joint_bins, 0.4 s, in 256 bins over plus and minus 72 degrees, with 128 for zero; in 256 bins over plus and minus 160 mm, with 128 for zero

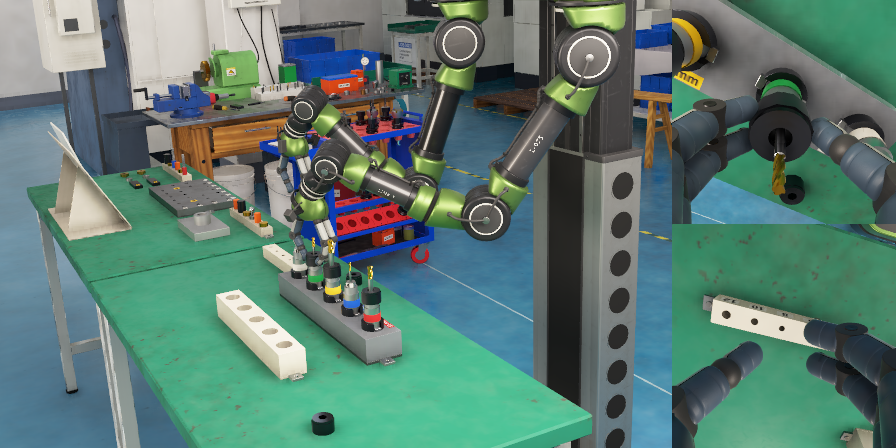R joints 30 11 127 -25 -104 -154, 424 -475 202, 0 0 -100, -34 94 0, 26, tips 0 -22 145, 12 21 147, -12 21 146. L joints -36 26 91 19 -81 153, 535 -147 132, 0 0 -100, 42 -91 0, 31, tips 0 24 145, 12 -24 146, -12 -25 146. Torso joints 666. Base. Camera 1300 1588 781, -41 -86 -29, -89 45 -6

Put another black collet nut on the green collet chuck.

128 128 128 128 128 128 54 128 128 128 128 128 128 128 128 128 128 128 128 128 128 128 74 128 139 130 128 119 130 128 119 130 128 128 128 128
